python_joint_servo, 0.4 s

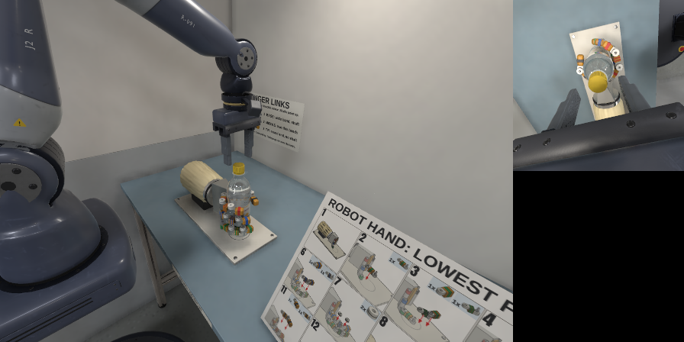R joints 6 23 97 0 59 80, 451 -41 264, 1 0 -100, -100 -8 -1, 59. Torso joints 577. Base. Camera 121 -472 500, 60 66 -46, 75 -66 3
arm.servo_j([0.104, 0.394, 1.695, -0.002, 1.037, 1.393])
arm.gripper.move(0.059)
torso.move(0.577)
base.move(0.000, 0.000, 0.000)

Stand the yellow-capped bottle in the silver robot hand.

arm.servo_j([0.103, 0.202, 1.773, -0.002, 1.153, 1.393])
arm.gripper.move(0.070)
